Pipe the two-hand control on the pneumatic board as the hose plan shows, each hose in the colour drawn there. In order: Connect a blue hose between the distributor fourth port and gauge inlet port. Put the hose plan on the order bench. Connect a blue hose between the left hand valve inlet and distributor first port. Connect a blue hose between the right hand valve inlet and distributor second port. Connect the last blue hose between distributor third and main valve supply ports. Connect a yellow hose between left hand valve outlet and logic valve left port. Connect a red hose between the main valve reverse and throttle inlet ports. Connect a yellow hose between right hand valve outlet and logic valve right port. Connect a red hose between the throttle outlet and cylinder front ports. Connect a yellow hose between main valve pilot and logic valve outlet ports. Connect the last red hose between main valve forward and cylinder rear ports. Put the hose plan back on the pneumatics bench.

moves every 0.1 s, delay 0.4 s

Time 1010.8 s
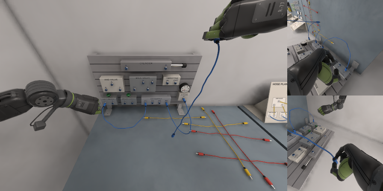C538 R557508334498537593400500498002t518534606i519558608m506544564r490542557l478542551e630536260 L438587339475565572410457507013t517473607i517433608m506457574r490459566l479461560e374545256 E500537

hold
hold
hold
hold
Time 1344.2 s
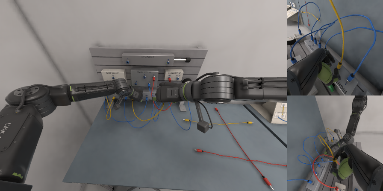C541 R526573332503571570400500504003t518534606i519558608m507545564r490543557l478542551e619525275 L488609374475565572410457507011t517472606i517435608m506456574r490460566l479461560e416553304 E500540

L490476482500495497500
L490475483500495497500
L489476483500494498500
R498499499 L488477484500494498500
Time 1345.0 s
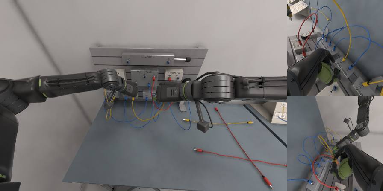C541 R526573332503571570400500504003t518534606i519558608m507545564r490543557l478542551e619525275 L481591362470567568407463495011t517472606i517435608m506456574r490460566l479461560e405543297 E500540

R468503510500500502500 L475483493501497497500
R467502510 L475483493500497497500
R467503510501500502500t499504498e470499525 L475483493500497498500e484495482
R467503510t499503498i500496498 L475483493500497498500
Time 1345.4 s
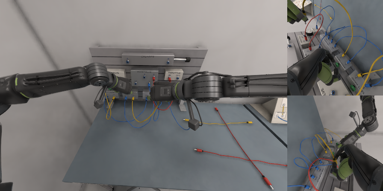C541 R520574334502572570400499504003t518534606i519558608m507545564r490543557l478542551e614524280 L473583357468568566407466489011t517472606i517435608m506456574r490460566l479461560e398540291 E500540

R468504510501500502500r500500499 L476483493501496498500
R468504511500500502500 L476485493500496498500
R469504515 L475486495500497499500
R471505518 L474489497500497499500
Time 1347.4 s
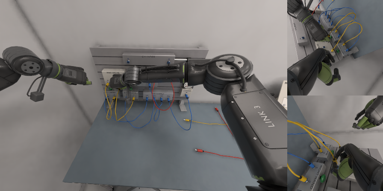C541 R468586369500575567400496505002t518534606i519558608m507545563r490543556l478542551e560531308 L422568354459569560409474468011t517472606i517435608m506456574r490460566l479461560e377544260 E500540

R502499498
L502499498
hold
hold
L502498499
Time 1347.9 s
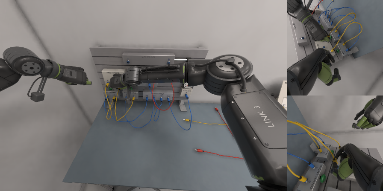C541 R468586369499574567400495505002t517534606i518558608m507545563r490543556l478542551e560531308 L422568354459569560409473468011t517472606i517435608m506456574r490460566l479461560e376544260 E500540

hold
R501499500
R501499502500499500500
R502499503499498500500
R502498503499498500500 L501499499
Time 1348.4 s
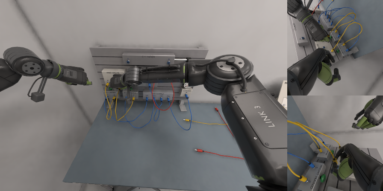C541 R468586369499574567400495505002t517534606i518558608m507545564r490543556l478542551e560531308 L422568354459569560409473468011t517472606i517435608m506456574r490460566l479461560e376544260 E500540

R501498504499498500500
R501499503
R501499503499498500500
R501498502
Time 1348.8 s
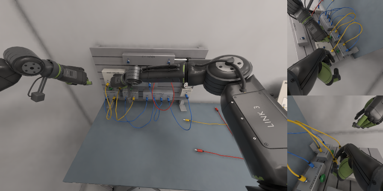C541 R468586371498575566400495503002t517534606i518558608m507545564r490543556l478542551e560532308 L422568354459569560409473468011t517472606i517435608m506456574r490460566l479461560e376544260 E500540

R501498501
R502499500
R502499501
hold
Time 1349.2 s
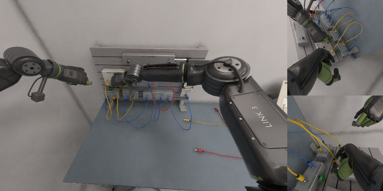C541 R468586373497576565400495501002t517534606i518558608m507545564r490543556l478542551e560533308 L422568354459569560409473468011t517472606i517435608m506456574r490460566l479461560e376544260 E500540

R501499501
R501499502
R501498502i501495497
R501498502
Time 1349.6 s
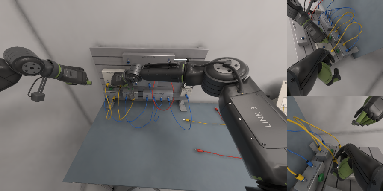C541 R468586374497576565400495501002t518534606i518558608m507545564r490543556l478542551e560533309 L422568354459569560409473468011t517472606i517435608m506456574r490460566l479461560e376544260 E500540

R501499502t500504498i501494497
R501499499t500505498i501493497m500500499
Rt499506497
Ri501493496
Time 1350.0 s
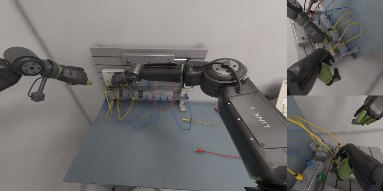C541 R468585375497576565400495501002t518534606i519558608m507545564r490543556l478542551e559534309 L422568354459569560409473468011t517472606i517435608m506456574r490460566l479461560e376544260 E500540

hold
hold
hold
Ri501494497
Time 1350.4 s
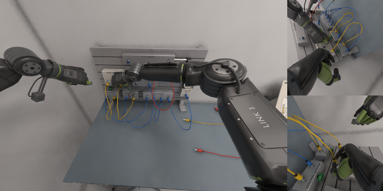C541 R468585375497576565400495501002t518534606i518558608m507545563r490543556l478542551e559534309 L422568354459569560409473468011t517472606i517435608m506456574r490460566l479461560e376544260 E500540

Rt500507497i502492496
R501499500t500511494i502488493m500500501
R502499501t501515491i503485490
R502499502t501517490i504483489
R502499503
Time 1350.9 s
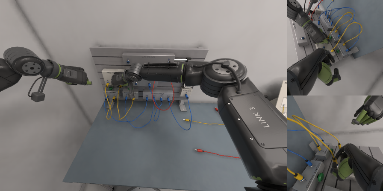C541 R468585375497576565400495501002t518534606i518558608m507545563r490543556l478542551e559534309 L422568354459569560409473468011t517472606i517435608m506456574r490460566l479461560e376544260 E500540

R502499503m500500499
R502499503
R502499504
R502499504
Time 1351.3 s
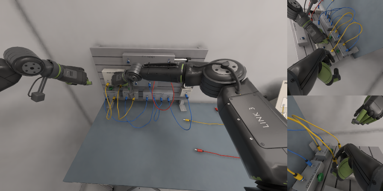C541 R468585375497576565400495500002t519534606i519558608m507545563r490543556l478542551e559534309 L422568354459569560409473468011t517472606i517435608m506456574r490460566l479461560e376544260 E500540

R503499505
R503500506
R503500507500500501500
R503500506
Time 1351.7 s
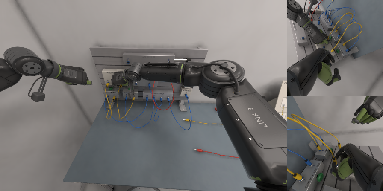C541 R468585376497576565400495500002t519534606i518557607m507545563r490543556l478542551e559535310 L422568354459569560409473468011t517472606i517435608m506456574r490460566l479461560e376544260 E500540

R503499506
R503499507
R503499507
R503499507
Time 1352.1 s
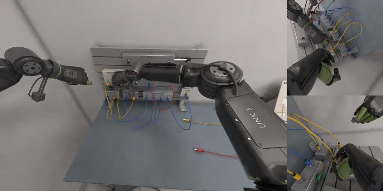C540 R468585377496576565400494500002t520534606i519557607m507545563r490543556l478542551e558536310 L422568354459569560409473468011t517472606i517435608m506456574r490460566l479461560e376544261 E500540

R503499507
hold
R503499507t498517490i503485491
hold
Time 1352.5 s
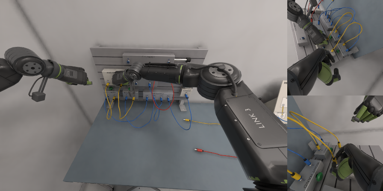C541 R468586378496576565400494500002t520534606i519557607m507545563r490543556l478542551e558537310 L422568354459569560409473468011t517472606i517435608m506456574r490460566l479461560e377544261 E500540

hold
R503500505
R503500504
R502500503
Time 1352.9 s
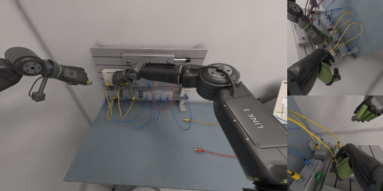C540 R468586379496576565400495500002t520534606i519557607m507545563r490543556l478542551e558538311 L422568355459569560409473468011t517472606i517435608m506456574r490460566l479461560e376544261 E500540

R502500502
R502500501
R502500500
R502499499
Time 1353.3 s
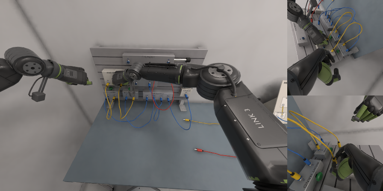C540 R468585379496576565400494500002t520534606i519557607m507545563r490543556l478542551e558538311 L422568355459569560409473468011t517472606i517435608m506456574r490460566l479461560e376544261 E500540

R502499498
R502499497
R501499496
Rt498515490i502486491
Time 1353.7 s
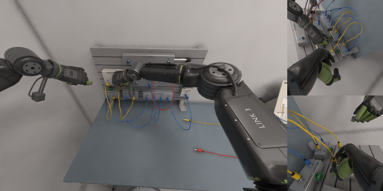C541 R468586378496576565400494500002t520534606i519557607m507545563r490543556l478542551e558537310 L422568354459569560409473468011t517472606i517435608m506456574r490460566l479461560e376544261 E500540

Rt498514492i502487493
Rt499514491i502486492
Rt500516490i501485490
R500499498i502484489
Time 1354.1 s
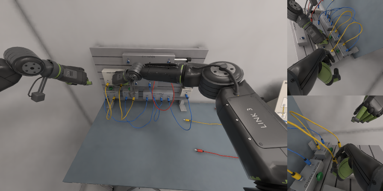C541 R468586377496576565400494500001t518534606i519557607m507545563r490543556l478542551e559536309 L422568354459569560409473468011t517472606i517435608m506456574r490460566l479461560e376544260 E500540

hold
hold
hold
R500498497
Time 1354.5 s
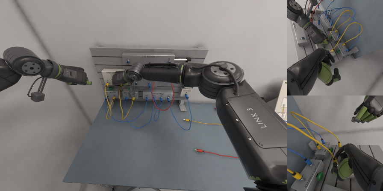C541 R468586377496576565400494500001t516535606i520557608m507545563r490543556l478542551e559536309 L422568354459569560409473468011t517472606i517435608m506456574r490460566l479461560e376544260 E500540

hold
hold
R500498496
hold
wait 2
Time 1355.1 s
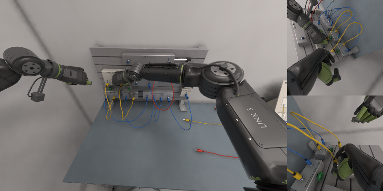C541 R468586377496576565400494500001t516535606i519557608m507545563r490543556l478542551e559536309 L422568354459569560409473468011t517472606i517435608m506456574r490460566l479461560e376544260 E500540

hold
R500498495t503516490i503483489
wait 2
R500499495
hold
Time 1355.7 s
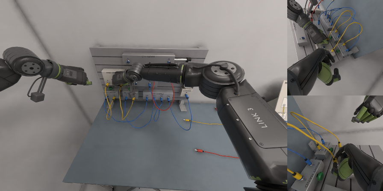C541 R468586376496576565400494501001t516535606i519557608m507545563r490543556l478542551e559536309 L422568354459569560409473468011t517472606i517435608m506456574r490460566l479461560e376544259 E500540

hold
Rt501509495i501491495
R500499496t501500500i500499500
Rt500498500i500502500
Rt500495501i500504499
Rt500493500i500509499m500499503r500499502l500499501
Rt501491501i499509499m500499507r500500504l501497503
R502499499t501497500i499505500m500499509r500499504l501498505
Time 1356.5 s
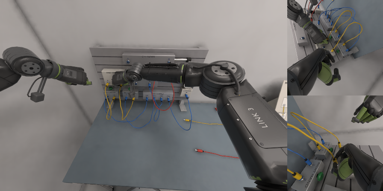C541 R468586376496576565400494500002t516534606i518558609m507545563r490543556l478542551e559536309 L422568354459569560409473468011t517472606i517435608m506456574r490460566l479461560e376544259 E500540

hold
Rt501502499m500500505r500497504l500500502
Rl500500502
R501497498r500499504
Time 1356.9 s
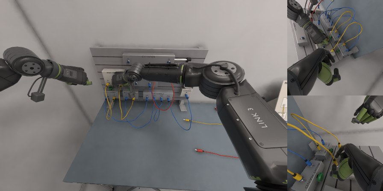C541 R468586376496576565400494500015t516526607i518567608m507544567r490542559l478539553e559536309 L422568354459569560409473468011t517472606i517435608m506456574r490460566l479461560e376544260 E500540

R501491496r500500502
R502483493r500500502l500500502
R507476487501502499500e505479494
R513474481501504498500r500500501
R519475475502506498500l501500501
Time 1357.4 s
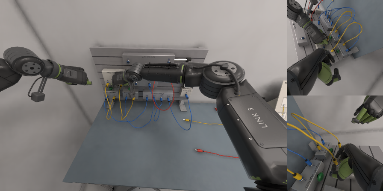C541 R468585376496576565400494500013t517527606i517567608m507543574r490540564l478539557e559536309 L422568354459569560409473468011t517472606i517435608m506456574r490460566l479461560e376544260 E500540

R524477471502508498500
R526478469502509498500
R526479469502510497500
R527480471502510497500e514475483
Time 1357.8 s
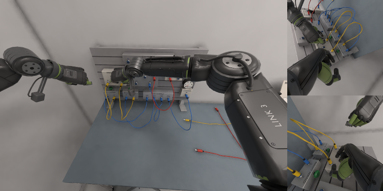C541 R470578372498576566400495502013t517527606i517567608m507543574r490540566l478539559e563527307 L422568354459569560409473468011t517472606i517435608m506456574r490460566l479461560e376544260 E500540

R529482474502511498500
R534488480501514499500
R538494486500516499500
R541497490499517499500 L506498497500500499500
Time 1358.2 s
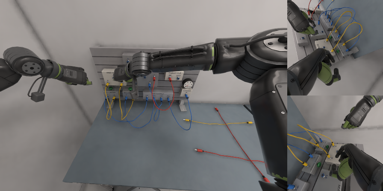C541 R481568359509573568401499515013t517527606i517567608m507543574r490540566l479539559e571516301 L422568354459569560409473468011t517472606i517435608m506456574r490460566l479461560e376544260 E500540

R542498490499517499500e515490487 L512498495501499498500
R542497489500517500500 L518497493501499498500
R541496488500517500500 L522496491502499497500
R541496489500517499500 L526495489502498496500
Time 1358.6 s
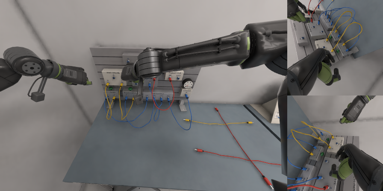C541 R496562351524571566406500534013t517527606i517567608m507543574r490540566l479539559e579509294 L422568354459569560409473468011t517472606i517435608m506456574r490460566l479461560e376544260 E500540

R541497490500517499500e512493487 L527495489502498496500
R541499490499517500500 L528495489502499496500
R540502490499517500500 L528496489502499496500
R538507492500517499500 L529496489501498496500
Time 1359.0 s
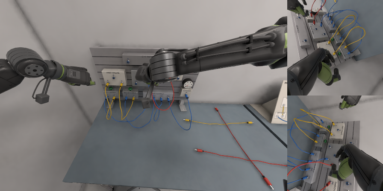C541 R513561346539571558417499556013t517527606i517567608m507543574r490540566l479539559e587505288 L428568352460569560409477466011t517472606i517435608m506456574r490460566l479461560e377543261 E500540

R537510494500517499500e507500496 L529496489501498495500
R537511495500517500500 L528496489502498495500
R536511494500517500500 L527496488502498496500
R536512494500517500500 L528496488502499496500e509492512
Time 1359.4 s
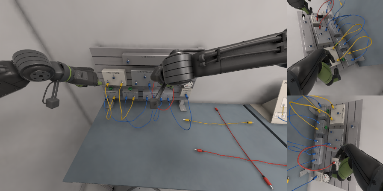C541 R531562342552572547433500575013t517527606i517567608m507543574r490540566l479539559e593504283 L440566348463570561408484463011t517472606i517435608m506456574r490460566l479461560e378542264 E500540

R537512494500517499500 L528496489502499496500
R535512494500516499500e508504498 L526496490502499496500
R530510495500514500500 L523496491501498496500
R522507497500510500500 L517497492
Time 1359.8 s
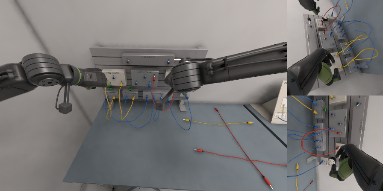C541 R547567339562571532454500589013t517527606i517567608m507543574r490540566l479539559e597505282 L452565343466571562409491460011t517472606i517435608m506456574r490460566l479461560e381540269 E500540

R515504498500507500500 L512498494501500498500
R508501498 L506498497501500499500
hold
hold
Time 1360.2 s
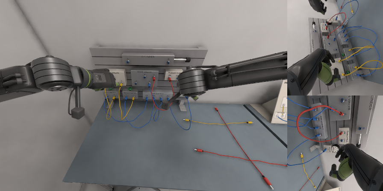C541 R560571337568571519474500596013t517527606i517567608m507543574r490540566l479539559e601507281 L461564340469571563409497458011t517472606i517435608m506456574r490460566l479461560e384537274 E500540

hold
hold
hold
R500499499
